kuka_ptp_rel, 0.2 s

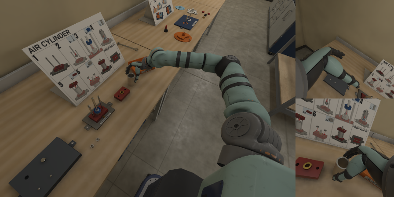R joints 39 84 -39 93 89 -43 62, 564 -417 61, 14 40 -91, 94 -33 0, 62, tips 13 1 105, 18 76 105, 3 77 105. L joints 75 73 -26 134 -151 105 -66, 481 152 353, 52 -74 -43, -70 -66 28, 81, tips 13 10 103, 18 -89 104, 3 -89 105. Torso joints 231. Base. Camera 255 17 596, 24 -54 -81, -85 -52 10

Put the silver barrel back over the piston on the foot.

R: PTP_REL {A1 0.00, A2 -0.08, A3 -0.05, A4 -0.08, A5 0.14, A6 -0.03, A7 -0.10}
R: GRIP(51.7)
R: SET_thumb({thumb_x 0.0, thumb_y 3.9, thumb_z 0.5})
R: SET_index({index_x -0.1, index_y -3.8, index_z 0.7})
R: SET_middle({middle_x 0.0, middle_y -2.0, middle_z 0.0})
